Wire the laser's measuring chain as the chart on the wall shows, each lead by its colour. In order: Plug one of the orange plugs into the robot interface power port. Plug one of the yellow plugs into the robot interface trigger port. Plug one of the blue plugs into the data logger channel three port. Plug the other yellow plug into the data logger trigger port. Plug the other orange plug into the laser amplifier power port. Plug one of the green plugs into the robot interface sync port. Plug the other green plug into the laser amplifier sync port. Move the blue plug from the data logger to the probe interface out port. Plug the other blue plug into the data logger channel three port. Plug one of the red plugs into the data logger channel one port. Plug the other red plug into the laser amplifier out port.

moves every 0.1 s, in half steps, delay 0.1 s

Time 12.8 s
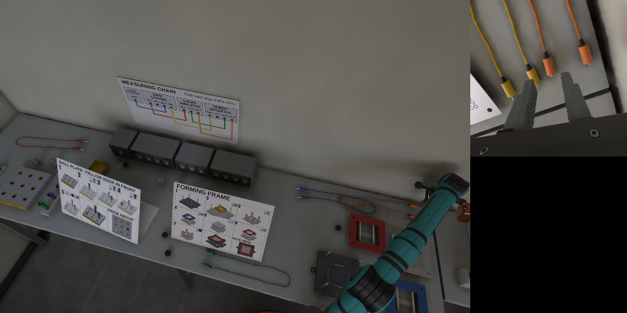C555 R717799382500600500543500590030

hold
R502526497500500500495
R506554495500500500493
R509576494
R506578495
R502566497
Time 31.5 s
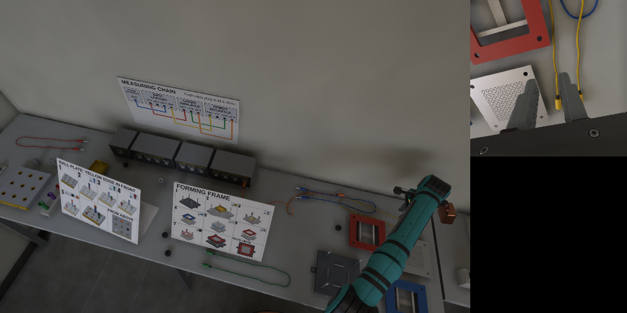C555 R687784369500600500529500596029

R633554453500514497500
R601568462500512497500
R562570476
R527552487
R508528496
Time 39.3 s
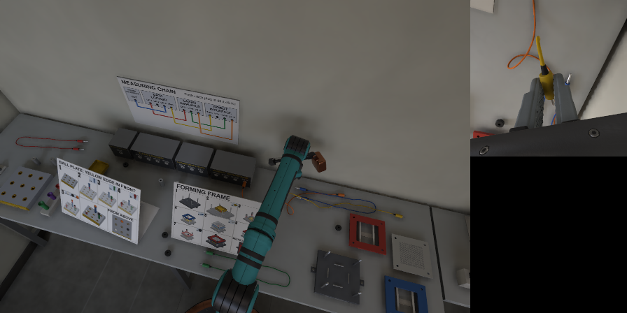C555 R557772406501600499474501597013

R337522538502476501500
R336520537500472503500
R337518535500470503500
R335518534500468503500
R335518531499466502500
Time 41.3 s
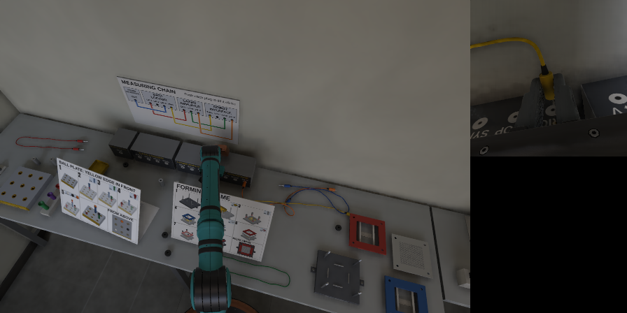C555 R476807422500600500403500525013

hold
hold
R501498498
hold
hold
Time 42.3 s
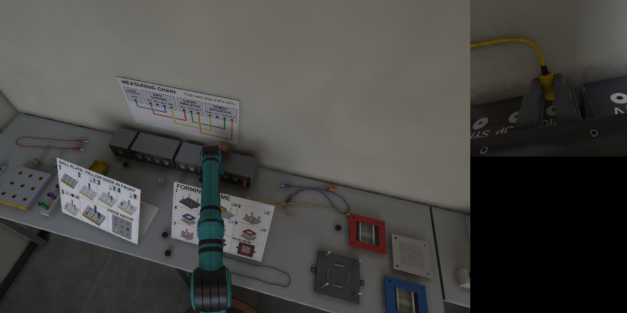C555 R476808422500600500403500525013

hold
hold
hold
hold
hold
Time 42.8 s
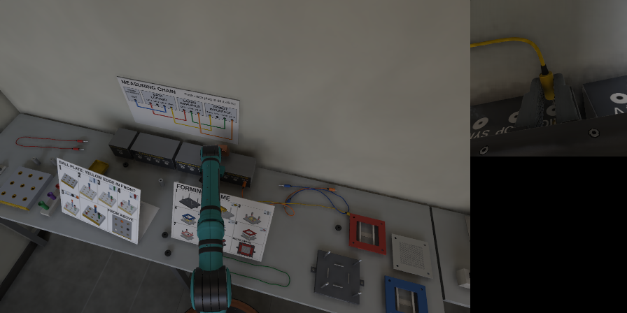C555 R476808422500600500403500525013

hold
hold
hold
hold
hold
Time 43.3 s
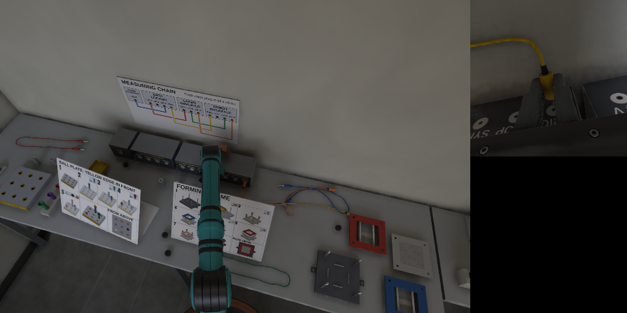C555 R476808422500600500403500525013

hold
hold
hold
hold
hold
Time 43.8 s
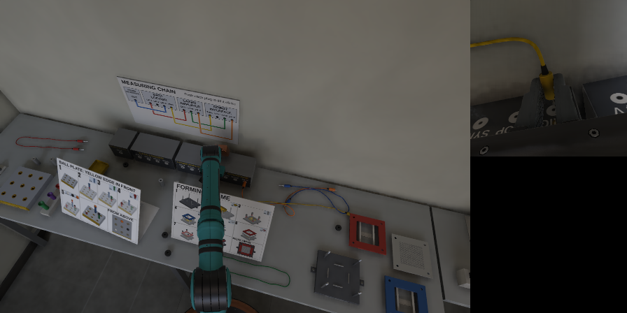C555 R476808422500600500403500525013

hold
hold
hold
hold
hold
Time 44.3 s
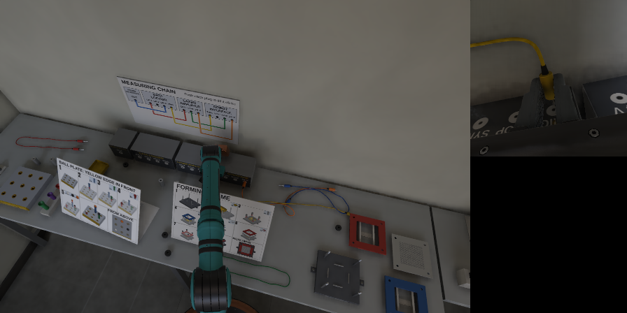C555 R476808422500600500403500525013

hold
hold
hold
R503498502
R505498506
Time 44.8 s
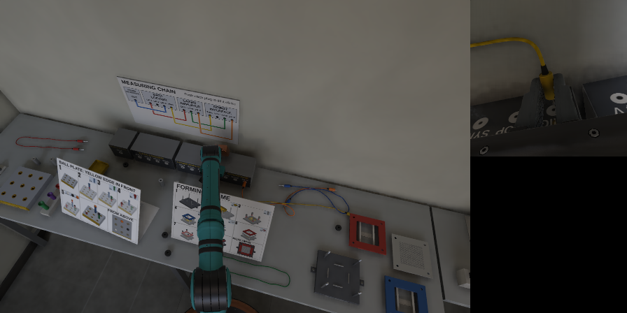C555 R476808422500600500403500525013

R505498511
R505496511
R503496510
R503496510
R502498511
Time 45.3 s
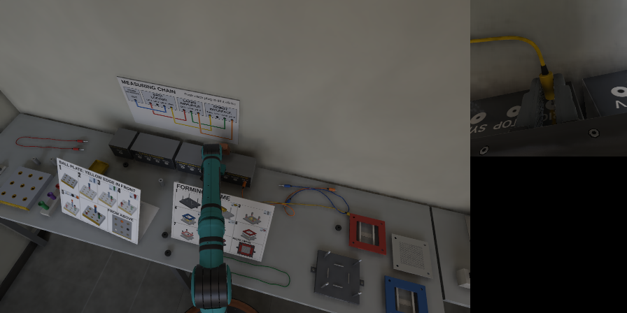C555 R477808424500600500403500525013

R503498512
R505498514
R503498512
R504498515
R503498517
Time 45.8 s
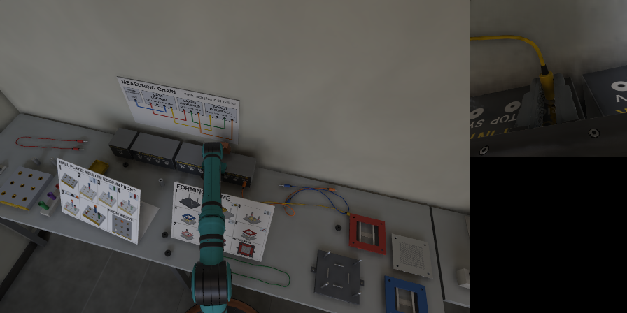C555 R478808426500600499403500525013

hold
R501498508
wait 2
R500498503
R498498499503500500521
R500498497
hold
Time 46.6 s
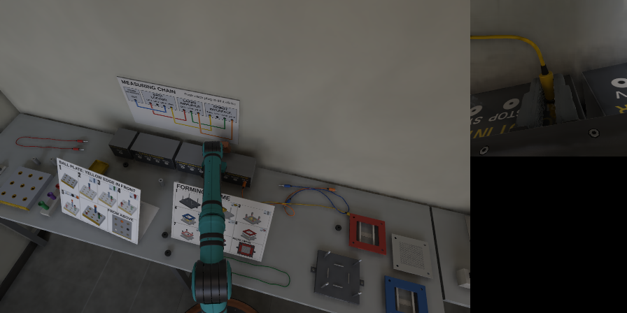C555 R478808427500600499403500525021

hold
R501490496502500501500
R499468494
R503440492502498501500
R522408484508480499500
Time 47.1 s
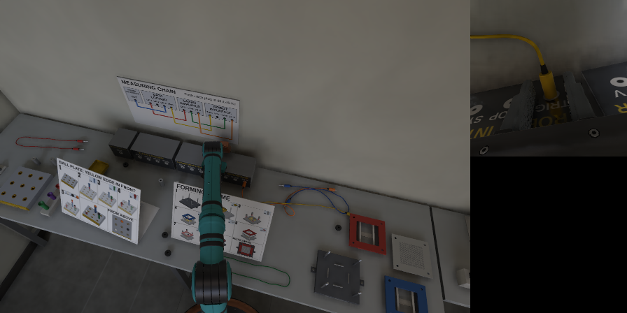C555 R478806427500600500403500525034

R544392480517460497500
R568398475525440496500
R581418472531428495497
R590444474533422495500
R595462474533420495500
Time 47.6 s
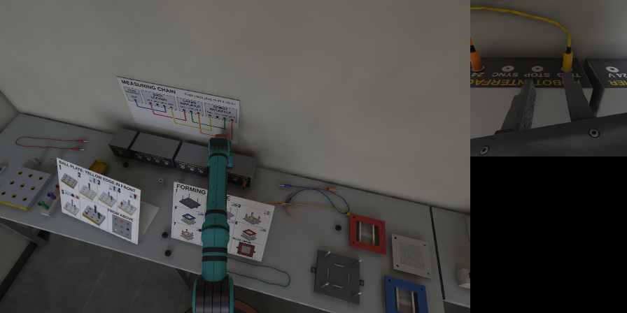C555 R486788424500599510400500500033

R599474475532420493500
R599482475531418491500
R599488475530418489500
R599490475527418490500
R600494474524418488500
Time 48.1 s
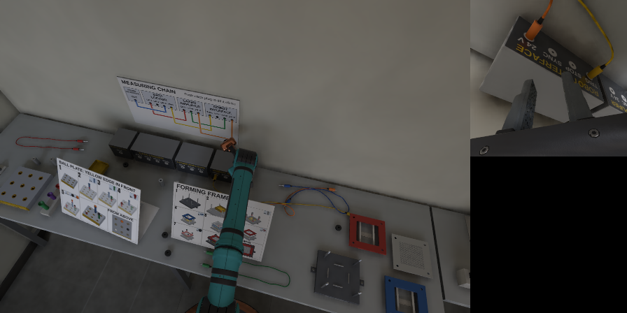C555 R509781418490594533422513439031

R600498474521418485497
R600502474517418483500
R600504471513420482500
R600506471508420481500
R601508469505420479500
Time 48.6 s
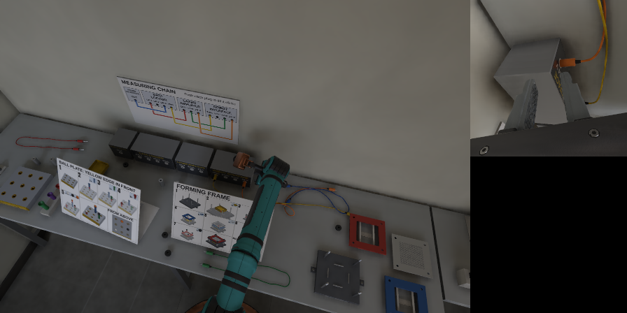C555 R531781413477590537473530409028

R601512469502418477500
R604516469499420474500
R602522468493422473500
R602530468488424469497
R597546468485428467500
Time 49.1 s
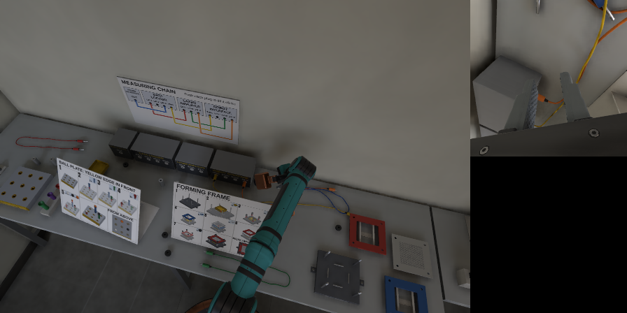C555 R553785407473593524534532412028

R587558471485436469500
R560564479488456476500
R533558489491476486500
R511538495
R501518498498498496500
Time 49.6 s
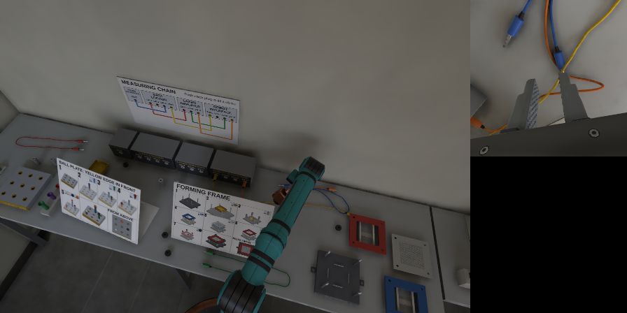C555 R570795402484598507571516432025

hold
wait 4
R497496498
hold
hold
R502528501498498503497
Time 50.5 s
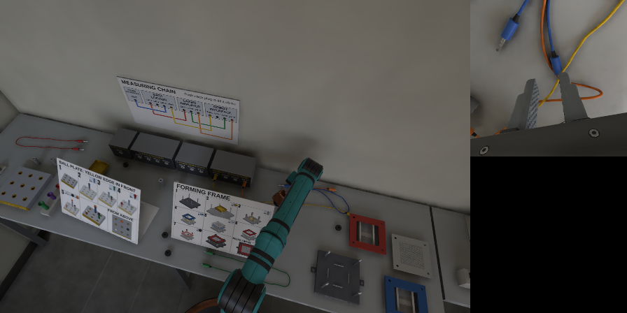C555 R570799402487599506573514433025

R505560506495496504500
R507582507495496504500
R505580504496498502500
R498562496
R491546489499500502500
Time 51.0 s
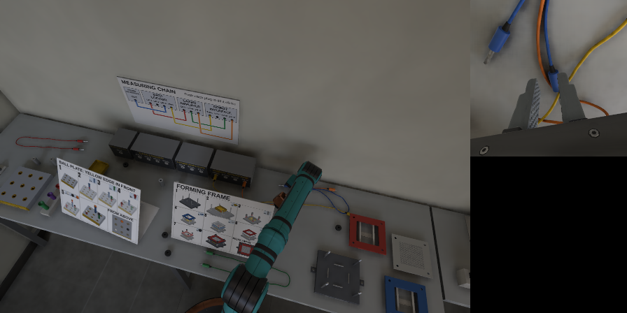C555 R571811403484599503574513434022

R484526484
R482510480
R486500485
hold
hold
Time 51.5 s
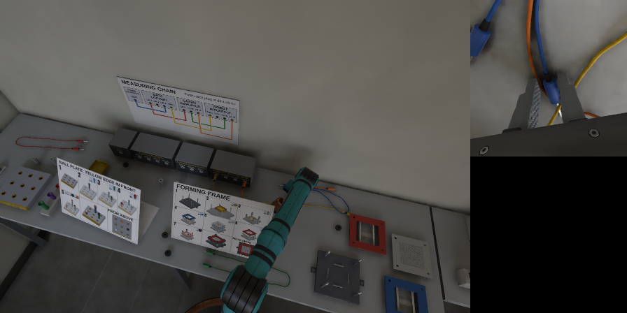C555 R569817400484599502574514434022

hold
R498498499500500500478
hold
hold
hold
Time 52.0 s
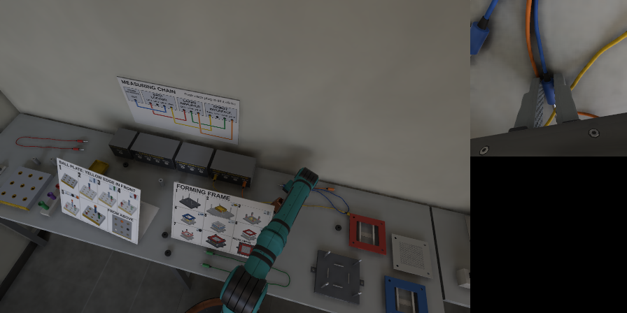C555 R569818400484599502574514434013

hold
hold
hold
R513478517503506502500
R524454535506516509500
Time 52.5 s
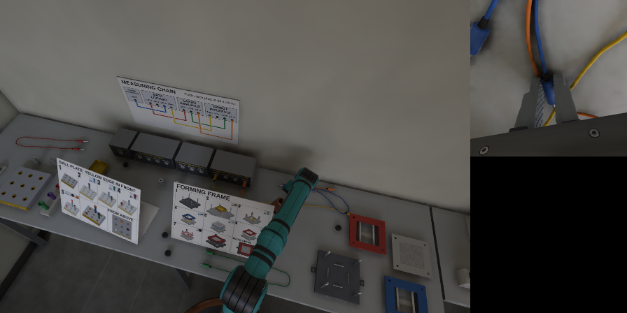C555 R569818400484599502574514434013

R516414543510534517500
R493380537512548524500
R461354524516556526500
R439346513516560529500
R420350509515564531500
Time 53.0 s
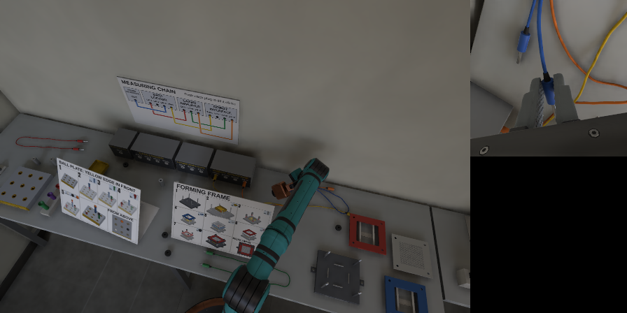C555 R568796408473595516548528417013

R406360511512566531500
R386380519511568530500
R368400526508568530500
R353426533506566529500
R347446538502564528500
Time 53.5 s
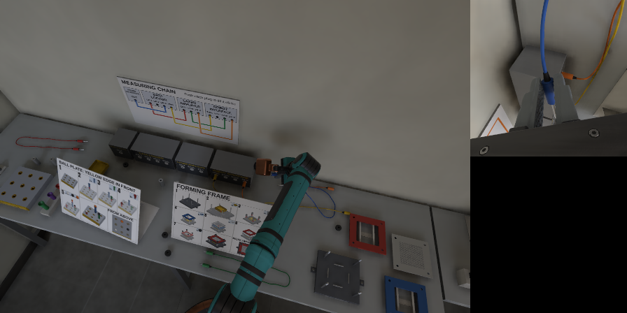C555 R546770412467586538495539408013

R343464540499560526500
R340478540497558525500
R339486542494556523500
R338492541490556520500
R340496540489554519500
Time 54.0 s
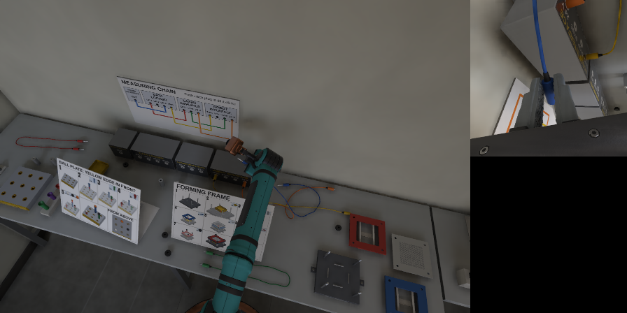C555 R513764421472582549449531420013

R339496539487554518500
R340496538486554517500
R340496538481554516500
R342496539479554515500
R342496539479554515500
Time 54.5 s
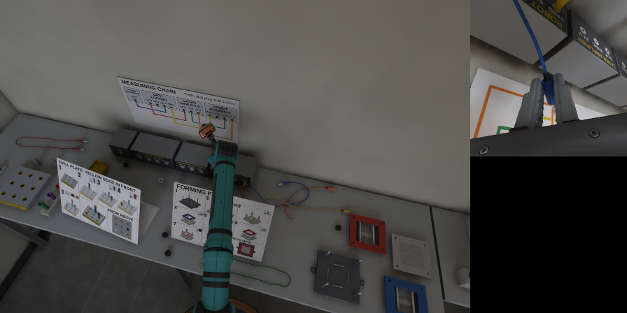C555 R479764430482586549417514445013

R343496537479554512500
R344498536477552511500
R344500536476552510500
R344502536476554510500
R343506530474554509500
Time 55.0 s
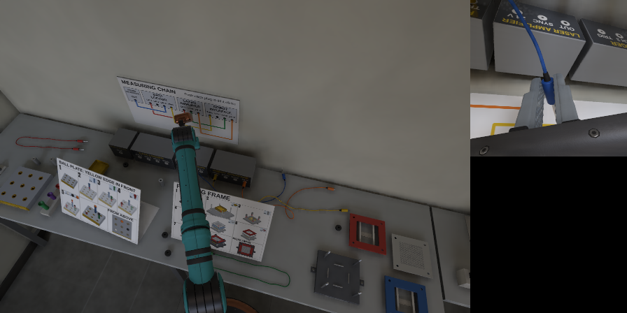C555 R445764438493592538402500481013

R344514526473552507500
R348530516471548506500
R352550507470542503500
R372580487472532502500
R396606470473520500500
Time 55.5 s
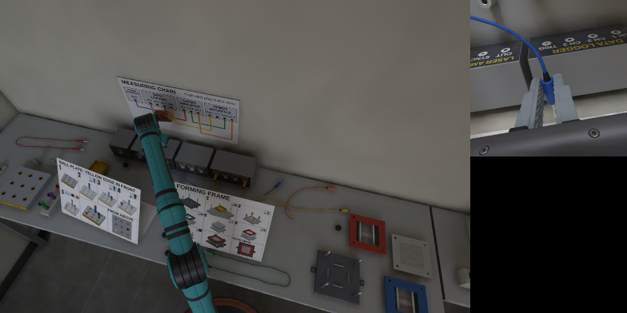C555 R411770443500598519402496519013

R429622461478510499500
R452626463483504500500
R474616474
R486600485494500501500
R496578495
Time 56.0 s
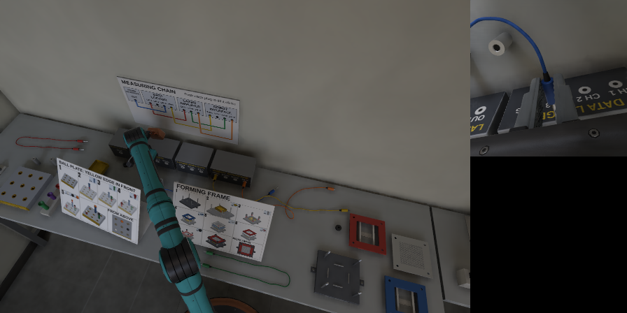C555 R397796436502600506403500525013

R500562500
R502538501
hold
hold
hold
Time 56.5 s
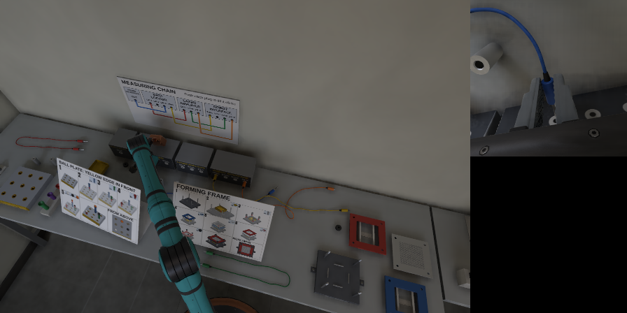C555 R397807436501600505403500525013

hold
hold
R504498498
R507498497
hold
R504496498
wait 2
R502496501500498500500
R504496505
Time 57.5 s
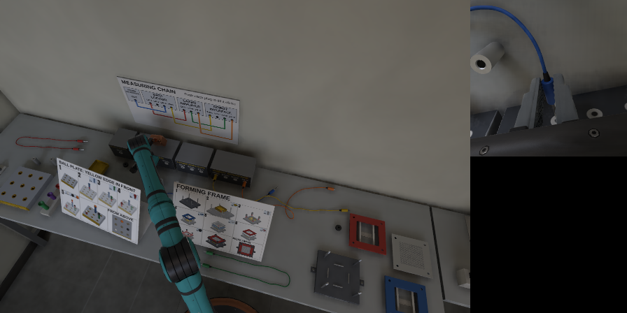C555 R397807436501600505403500525013

R504498508500498500500
R505498511500498500500
R505496511
R505496511
R505496514
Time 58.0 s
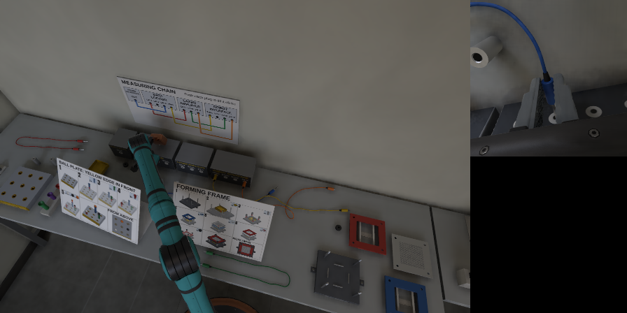C555 R398807438502600505403500524013

R506496516
R504496515
R503496512
R503496512
R504496515
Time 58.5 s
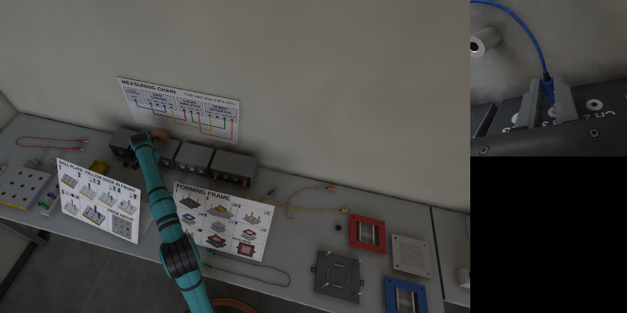C555 R399807441502600504403501524013

R503498512
R503498512
R504498515
R504498518
R505498521
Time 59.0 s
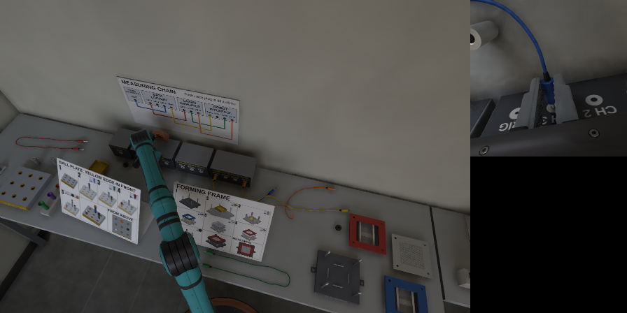C555 R399807443502600504403501524013

R505496521
R504496515
hold
hold
R499496504
R498498499503498502520
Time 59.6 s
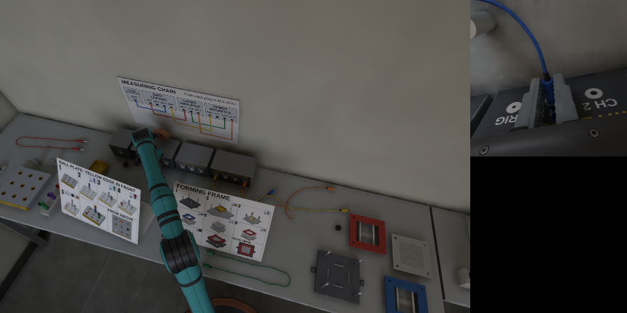C555 R400807445502600503403501524013

hold
hold
hold
R504488495
R503464492
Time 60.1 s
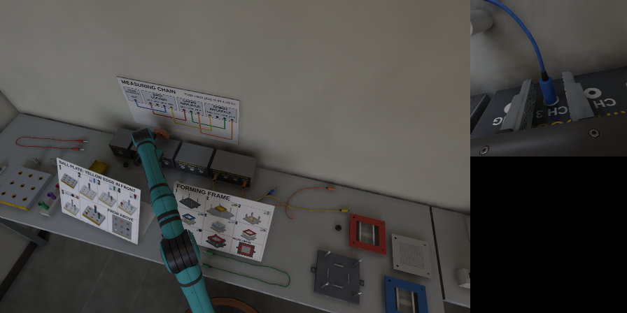C555 R400807445501600504403500524033

R510432490
R536402481500506500500
R571390473500514500500
R613406463500520500500
R639432457500524500500
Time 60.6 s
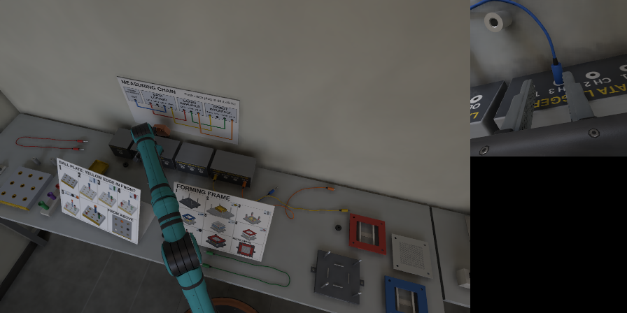C555 R405794443501600505404500527033

R658458456500526500500
R662474456500526500500
R665484456500526500500
R666490457498526499500
R666494457498526499500
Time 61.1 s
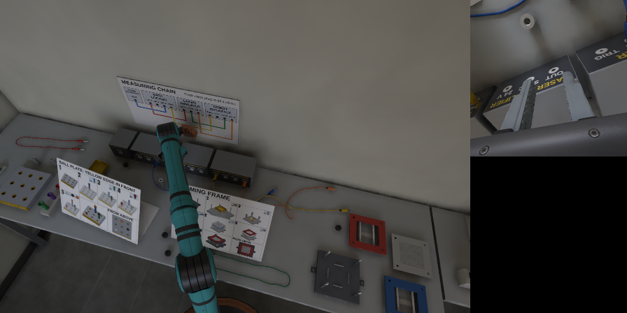C555 R437784434501600504410499544033

R667498460498528499500
R667498460498528499500
R667498460498526499500
R667498460498526499500
R667498460500526500497
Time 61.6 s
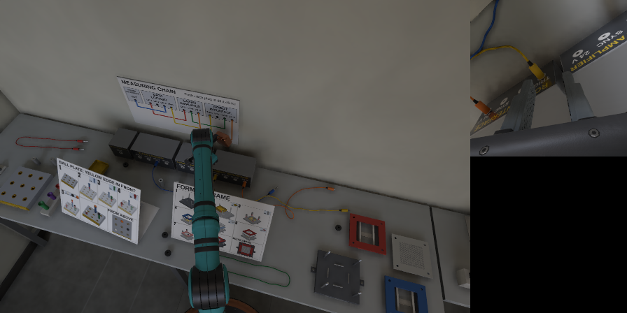C555 R473783426501600503421499562033

R666500461500526500500
R668498461500526497500
R666498461500526497500
R666498461498526499500
R666500461498526499500
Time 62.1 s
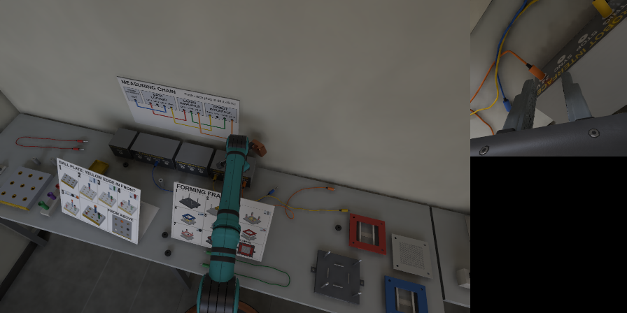C555 R509783418501600502435499576030

R667500460498526499500
R667500460498526499500
R667498460498526499500
R666498461498526499500
R666498461498526499500
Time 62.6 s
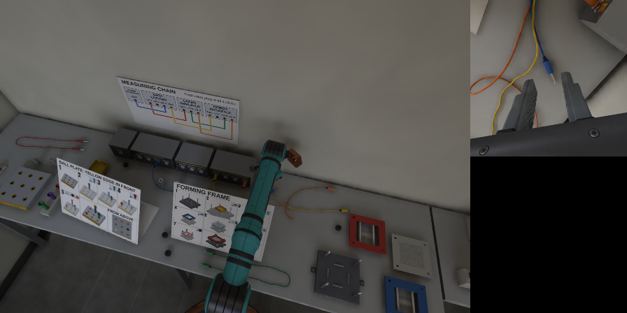C555 R545784410501600501451499587030

R664500460498526499500
R665498459500526497500
R665500459501526498500
R664500460500526500500
R664502460500526500500
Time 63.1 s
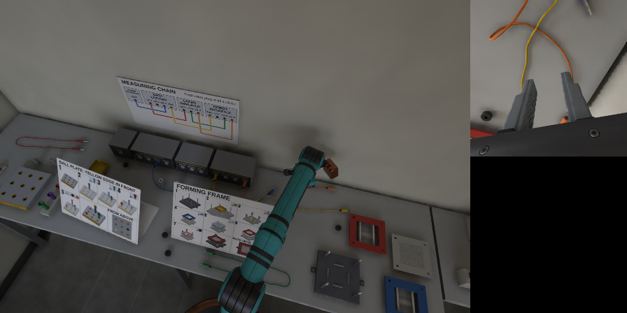C555 R580784401501600501469500595030

R664506460498526499497
R665512459498526499500
R661520461498526499500
R650542463498526499500
R629560467500522500500
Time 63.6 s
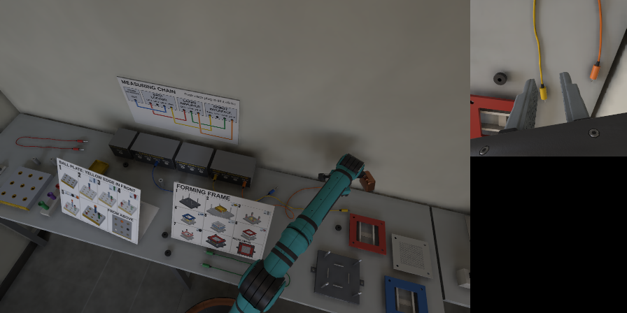C555 R616786393500600500488500599027

R588570477500516500500
R548564488
R516542494
R504518498500500497500
hold
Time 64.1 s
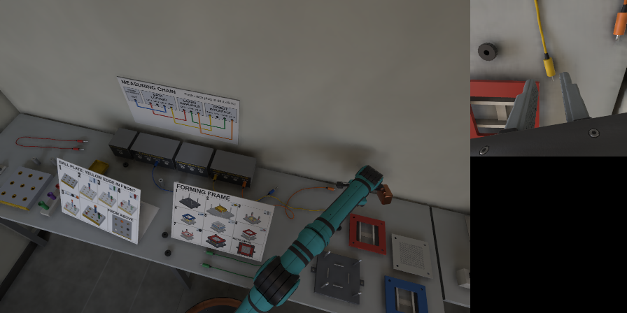C555 R634799389499600500499500600027

hold
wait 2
R497496498
R494496498
hold
hold
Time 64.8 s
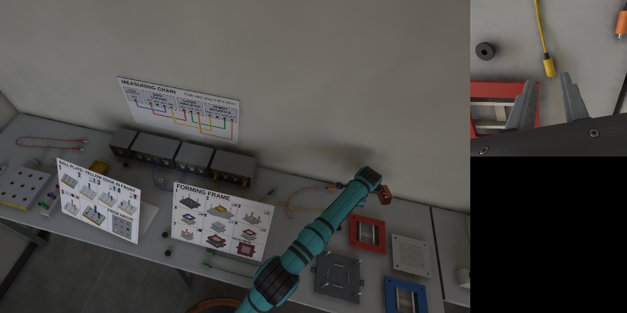C555 R634799389500600500499500600027

hold
hold
R504526498501500496500
R508556499500500493500
R510576500500500493500
R508576499500500493500
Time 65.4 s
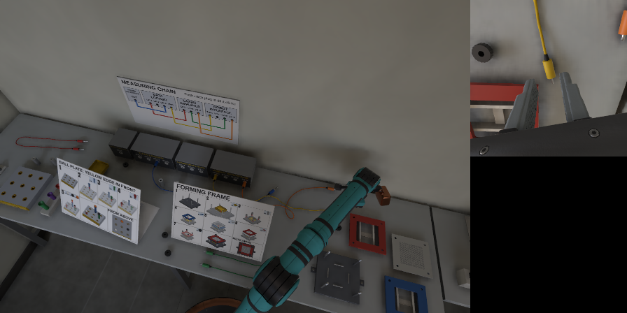C555 R635803389502600500499500600027

R504564498
R500550497
R500530497
hold
hold
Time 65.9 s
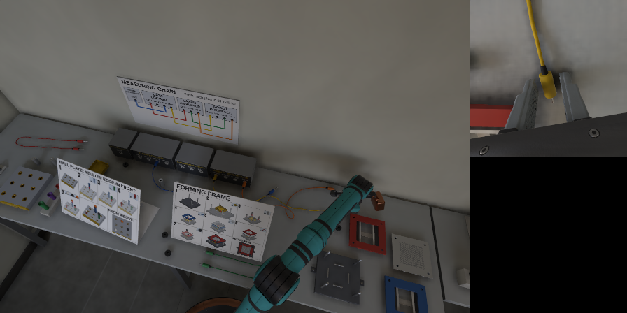C555 R636817389505600500499500600027

hold
R498498499500500500472
hold
hold
R497496498
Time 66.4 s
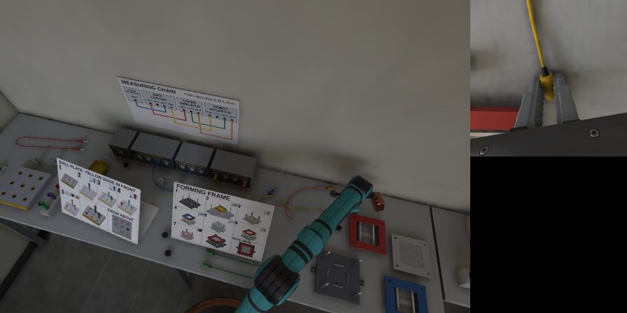C555 R636818389505600500499500600013

hold
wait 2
R498466499
R494432498500496500500
R475392494501482498500
R450370491501464498500
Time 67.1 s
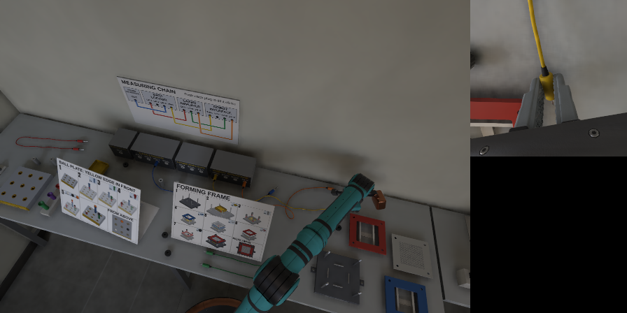C555 R636812389505600500498500600013

R420364484500444500500
R398370484500428500500
R383382485500420500500
R373392488500420500500
R361406494499426502500
